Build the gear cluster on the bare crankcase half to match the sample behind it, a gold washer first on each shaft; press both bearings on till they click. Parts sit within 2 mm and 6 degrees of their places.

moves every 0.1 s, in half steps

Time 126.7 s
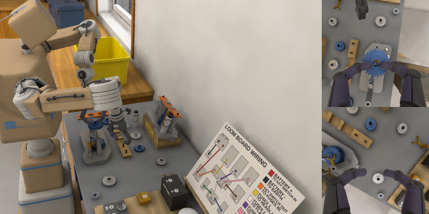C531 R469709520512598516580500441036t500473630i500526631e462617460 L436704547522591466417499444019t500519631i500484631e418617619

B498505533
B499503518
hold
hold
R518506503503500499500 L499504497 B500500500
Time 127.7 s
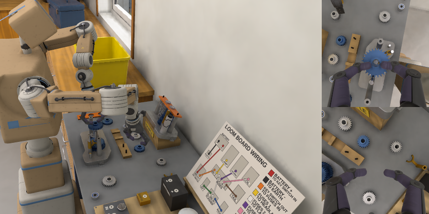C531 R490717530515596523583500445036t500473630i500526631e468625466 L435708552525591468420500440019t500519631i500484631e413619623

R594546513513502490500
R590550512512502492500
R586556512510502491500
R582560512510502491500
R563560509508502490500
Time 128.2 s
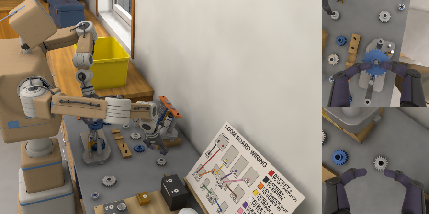C531 R513732533521593531582501443036t500473630i500526631e470637471 L435708552525591468420500440019t500519631i500484631e413619623

R544558508508502492500
R522544505
R506528502
R497512503
hold
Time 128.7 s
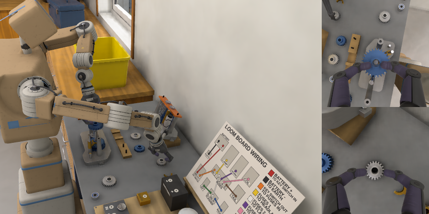C531 R517741534523591533582500443036t500473630i500526631e470646475 L435708552525591468420500440019t500519631i500484631e413619622

hold
hold
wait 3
R496508500t500505500i500495500 L495504502499502502500
R494520498 L494510504497502503500
R494522498t500505500i500495500 L494516504
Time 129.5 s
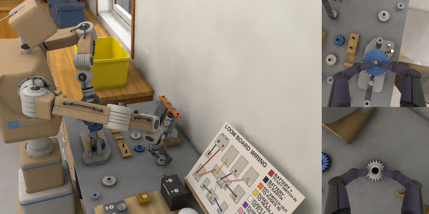C531 R517744534523591534582500443028t500477630i500522631e470647475 L435710552523591466420498441019t500519631i500484631e413621623

R497514501i500495500 L497518503
R497506501t500502500i500495500 L496522500
Rt500497500i500495500 L496526500
Rt500498500i500499500 L497538501
Rt500502499i500495498 L497550501
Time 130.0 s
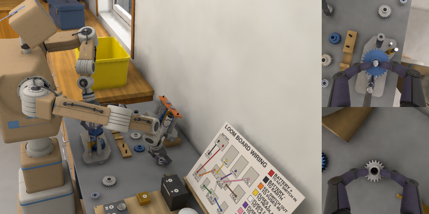C531 R517746533523591534582500443024t500477630i500517631e469649476 L435719552523591466420498441019t500519631i500484631e414627623

L496554500
Rt500505499i500494497 L495548502
Ri500495498 L495536502
L495520502
L496508500
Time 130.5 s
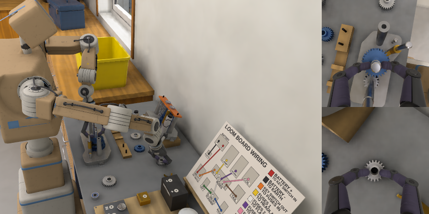C531 R517746534523591534582500443020t500479630i500516630e469649476 L435729552523591466420498441019t500519631i500483631e415636622

hold
hold
R497496501
R497484501
R497470501
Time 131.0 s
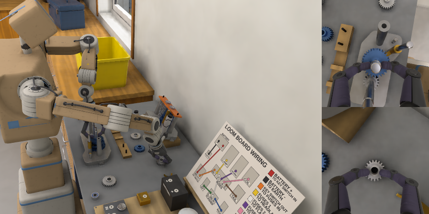C531 R517744534523591534582500443020t500480630i500516630e470648476 L435729552523591466420498441019t500519631i500483631e415636622

R497458501t500504498i500494498
R496454500
R496468500t500506498i500492497
Rt500506497i500491496
Rt500507497i500490495
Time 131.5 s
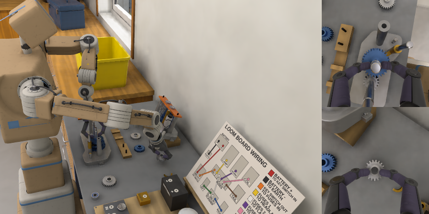C531 R517738534523591534582500443020t500480630i500516631e470643474 L435729552523591466420498441019t500519631i500483631e415636622

Rt500508496i500488494
Lt500488493i500517491
Rt500509496i500487493 Lt500496498i500506497
L497494501t500501500i500499500
Rt500510495i500485492 L497492501t500504500i500497500
R493494501 L497490501t500506501i500495500
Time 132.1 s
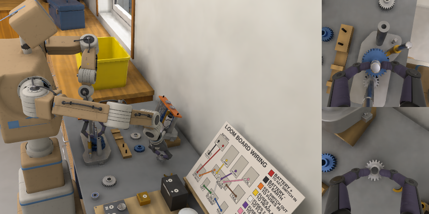C531 R517738534523591534582500443019t500480631i500516631e470643474 L435729552523591466420498441021t500520631i500483631e415636622

R477486508500496500500t500511494i500484491 L497476503t500507500i500491500
R459478515498492499500i500483490 L497456507
R431466525498488499500e500470494 L499430523500496500500t500502499
R408458533500482500500t500512493i500481489 L499414543500492500500
R395452539500480500500 L502426572502486501500
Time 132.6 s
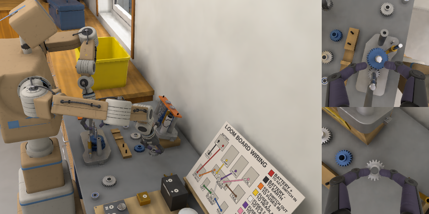C531 R505732538521591535586499450019t500480631i500516631e470638471 L435716556524591467421498438036t500527630i500474631e413626627

R395452539500480500500t500513492i500480488 L504456595502482501500
R395452539500478500500 L504486610500478500500
R395454539499478502500t500514491i500479487 L503510612500478500500
R393454540499478502500 L503530612503478499500
R391454539499478502500t500515490i500477486 L504540610503478499500e459530574
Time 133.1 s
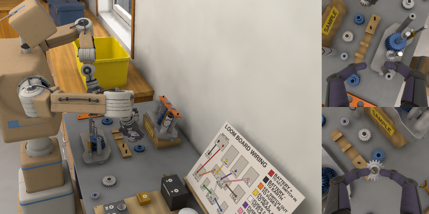C531 R478721548515591538594499466019t500480631i500516631e469630473 L437713583530591472434499425036t500527630i500474631e404624649

R393454540500478500500 L502548605502480501500e456534569
R391456539500478500500t500516490i500476485 L503556603500480500500e454540563
R391458539500478500500 L503564597501480498500e458550554
R393460540499478502500 L503568588503482499500
R393462540499478502500e482460579 L501568572503486499500
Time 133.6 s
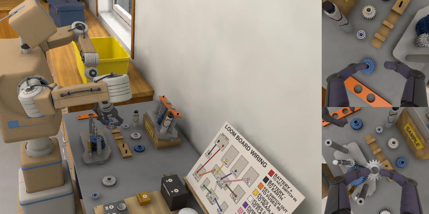C531 R451711558508591541599498485019t500480631i500516632e468622487 L438729608534591478447499415036t500527630i500474631e392634664

R393466538500480500500 L499566554501490498500
R407478531500482500500 L499550528501494498500
R423490524500484500500 L498534510
R453502513 L500514500
R481512503499496502500
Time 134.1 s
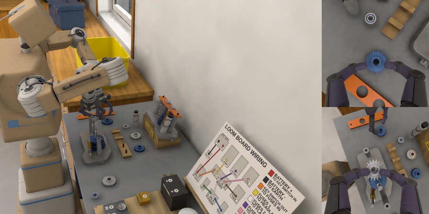C531 R430707566503591541600498499019t500480631i500516631e463616505 L438741616535591480452500413036t500527630i500474631e389643667

R494510498
hold
hold
hold
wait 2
R500498496 L500498494
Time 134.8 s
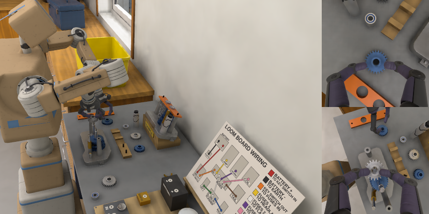C531 R429708566501591541600499500019t500480631i500516631e463618505 L438741616536591481452500413036t500527630i500474631e389643667

R500498494
hold
hold
hold
hold
hold
L499496497
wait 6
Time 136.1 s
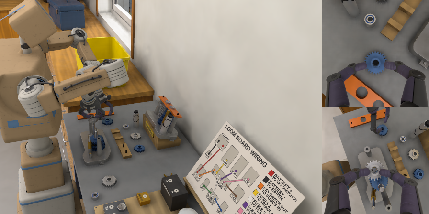C531 R430709565501591541600499500019t500480631i500516631e463618505 L438741616536591481452500413036t500527630i500474631e389643667

R499500497502494501500 L497510497500498500500t500493500i500506500
R500504496504490502500 L497522497
R500510496501492503500 L497524497t500494500
R498516495 L499518497i500506500
R497520497500498500500 L498508499i500505500
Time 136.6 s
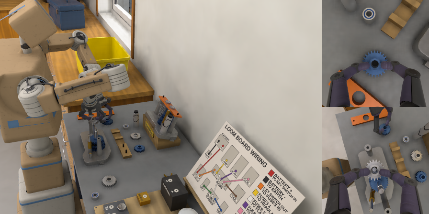C531 R430711565498591541600500505019t500480631i500516631e465622503 L438745615536591481452500412023t500520630i500480631e390646666

R496524498 Lt500499500i500501500
R498530499 Lt500500499i500504498
R499536497 Lt500494496i500513493
R499540497 Lt500489493i500521488
R499540497 Lt500488492i500521487
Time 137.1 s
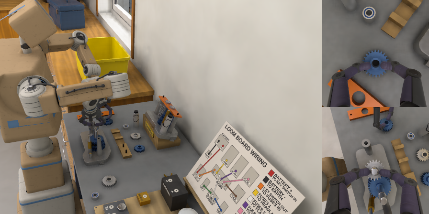C531 R430721565498591541600500505019t500480631i500516631e466630504 L438746616536591481452500412020t500519629i500483630e390647666

R499530497t500517488i500477485 Lt500487493i500520488
R499518497 Lt500491496i500515493
Lt500494497i500511495
R499500497
hold
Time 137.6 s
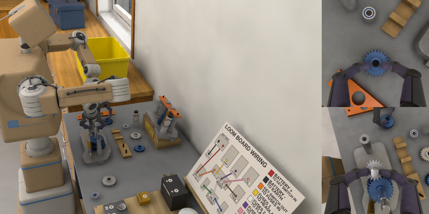C531 R430725565498591541600500505019t500480631i500516632e467635504 L438746616536591481452500412020t500519630i500483630e390647666

L499496497
L499484497
L499470497
L501458498t500493496i500512494
L499454497t500494497i500511495
L498468499t500492496i500513494
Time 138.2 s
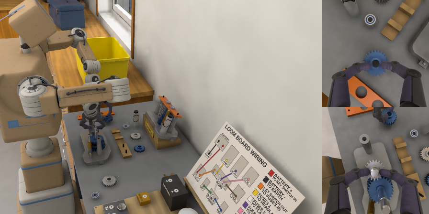C531 R430725565498591541600500505019t500480631i500516632e467635504 L438739616536591481452500412020t500519630i500483631e389642667

Lt500491495i500515492
Lt500489494i500517490
L499496497t500488493i500519488
R498498499 Lt500486492i500522486
R498504499
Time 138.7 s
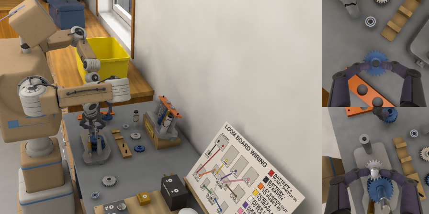C531 R430725565498591541600500505019t500480631i500516632e467635504 L438738616536591481452500412020t500519630i500483631e389641667

R499512497 Lt500484491i500523486
R499516497
R499514497
R498508499
hold
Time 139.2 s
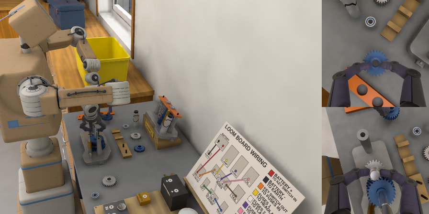C531 R430729565498591541600500505019t500481631i500516632e467638504 L438738616536591481452500412019t500519630i500483631e389641667

hold
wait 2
Rt500509495i500487494
R499494497t500499500i500499500
Rt500498500i500502500
R498490499t500495500i500505500
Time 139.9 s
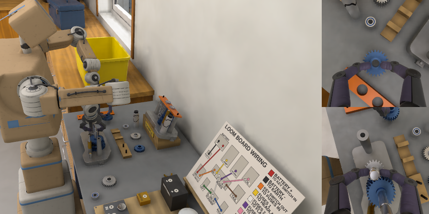C531 R430729565498591542600500505019t500480631i500516632e467638504 L438738616536591481452500412019t500519630i500483631e389641667

R497474497t500491500i500511500e500476500
R497454497t500494499i500509499e497454501
R500434496
R505424493500504500500t500500499
R523436481500516500500t500501500
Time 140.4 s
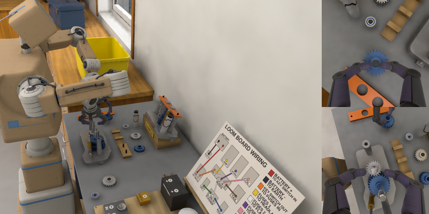C531 R430716565499591542600500504037t500472630i500526631e466626503 L438738616536591481452500412019t500519630i500483631e389641667

R543458468500530500500 L499494497
R555478462499536502500 L499480491500502500500
R560488460500538500500 L499462482500504500500
R559496457498540499500 L497444460500508500500
R558498459498540499500 L495432439500514500500
